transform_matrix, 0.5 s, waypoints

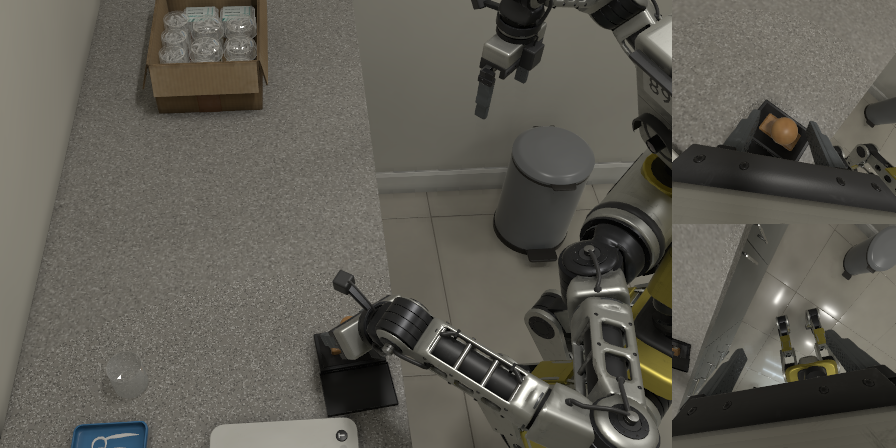R 335 65 250, 0 0 -100, 0 -100 0, 110. L 303 495 64, 57 -13 -81, -23 -97 0, 65. Camera -80 967 1074, 41 -48 -78, -75 -66 1
right matrix: 1.000 -0.001 0.000 0.335 -0.001 -1.000 0.001 0.065 0.000 -0.001 -1.000 0.250; gripper: 0.110
left matrix: 0.787 -0.229 0.573 0.303 -0.187 -0.973 -0.133 0.495 0.588 -0.003 -0.809 0.064; gripper: 0.065

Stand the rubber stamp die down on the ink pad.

right matrix: 1.000 0.000 0.000 0.335 0.000 -1.000 0.001 0.066 0.000 -0.001 -1.000 0.250
left matrix: 0.787 -0.229 0.573 0.269 -0.187 -0.973 -0.132 0.503 0.588 -0.003 -0.809 0.125
